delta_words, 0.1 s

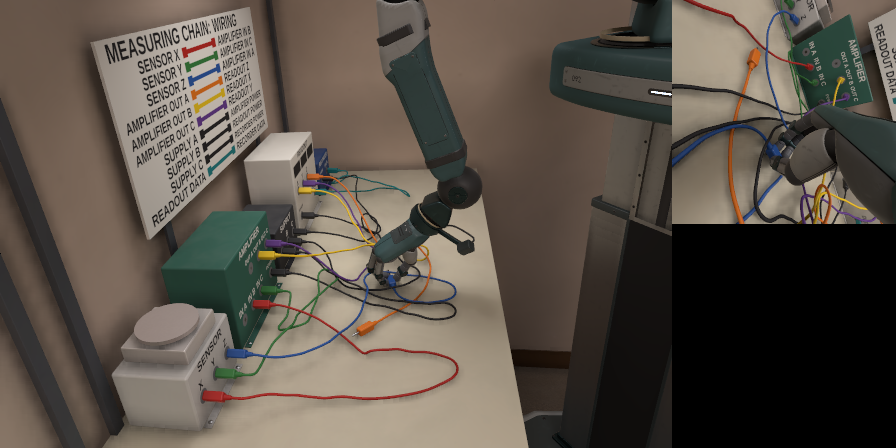R 63 547 860, -5 93 35, -99 0 -14, 7, tips 17 39 121, 23 62 125, 6 60 123. Base. Camera 567, -4 44 90, 100 9 0

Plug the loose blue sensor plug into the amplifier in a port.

R right 2 up 9 near 16 ccw 2 close 7t500524489i498484494m499488494 B500500500
